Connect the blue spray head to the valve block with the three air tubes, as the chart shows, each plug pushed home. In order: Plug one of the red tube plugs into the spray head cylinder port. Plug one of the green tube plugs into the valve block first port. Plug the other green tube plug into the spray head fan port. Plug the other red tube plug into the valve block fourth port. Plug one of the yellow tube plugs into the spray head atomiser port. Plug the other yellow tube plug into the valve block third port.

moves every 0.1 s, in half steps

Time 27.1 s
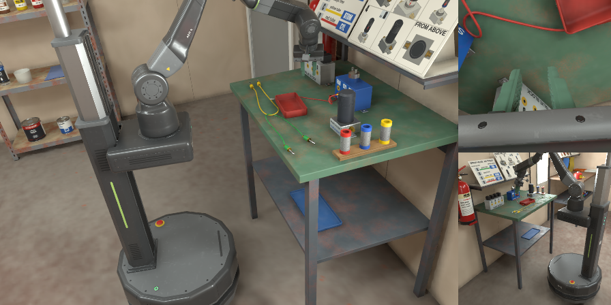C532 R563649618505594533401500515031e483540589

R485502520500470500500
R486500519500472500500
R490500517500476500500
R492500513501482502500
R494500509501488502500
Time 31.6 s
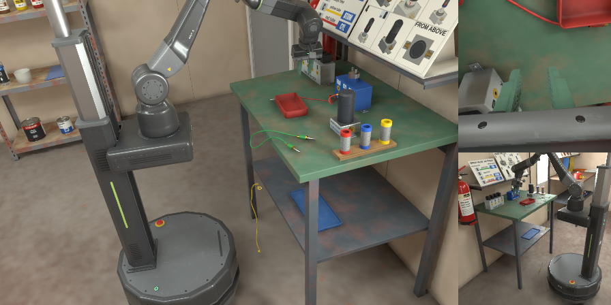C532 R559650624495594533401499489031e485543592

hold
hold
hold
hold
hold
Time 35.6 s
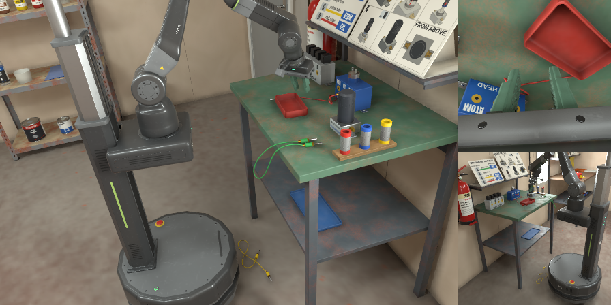C532 R550649579521594526423499564034e471529572

R484506424500538500500
R482510425500538500500
R482514425497538499500
R481516423497538499500
R481520423500538500500
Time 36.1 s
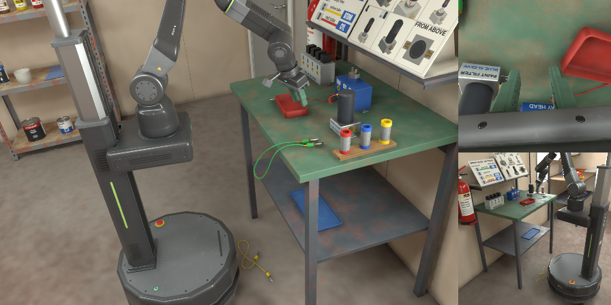C532 R546652558529594517451499587034e468527565

R481524423500540500500
R480526422500540500500
R478528425500538500500
R483524437497532499500
R487518450497524499500
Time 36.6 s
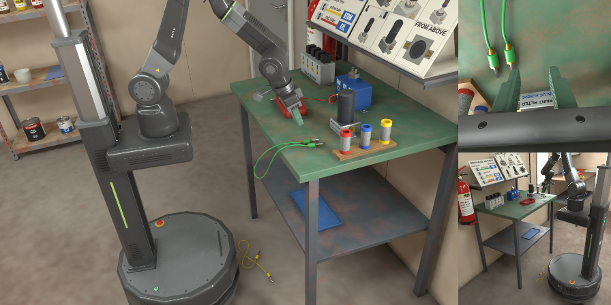C532 R541659538533594507483499599034e471529558

R492512467500516500500
R492508478500512500500
hold
R497500499
hold
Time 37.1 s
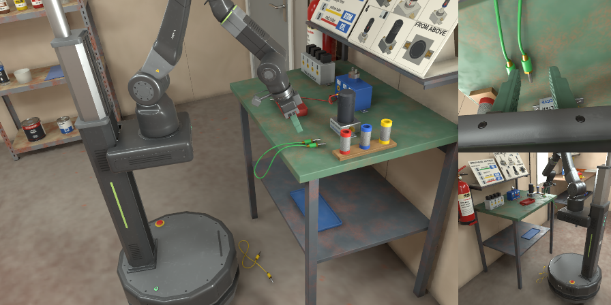C532 R540661533534594504492499600034e472530556

hold
hold
hold
hold
hold
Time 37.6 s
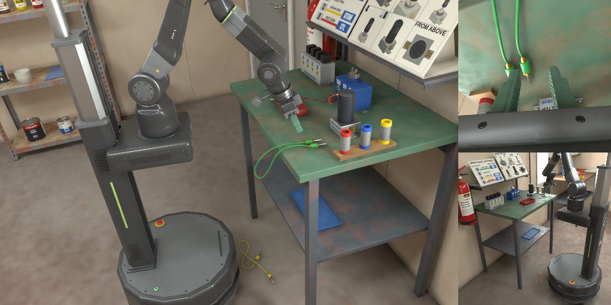C532 R540661533533594504492499600034e472530556

hold
hold
hold
hold
hold
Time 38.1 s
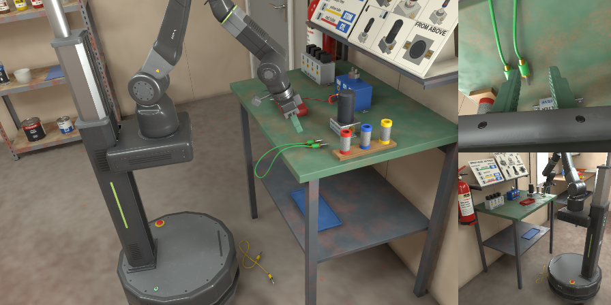C532 R540661533533594504492499600034e472530556

hold
hold
hold
hold
hold
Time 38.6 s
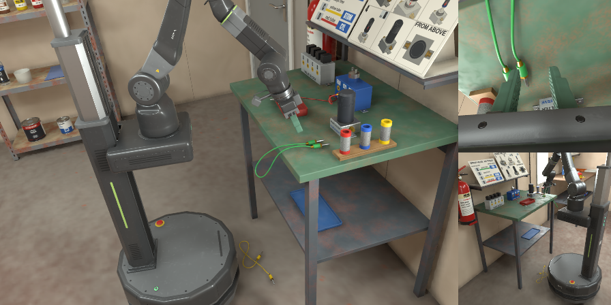C532 R540661533533594504492499600034e472530556

hold
hold
hold
hold
hold
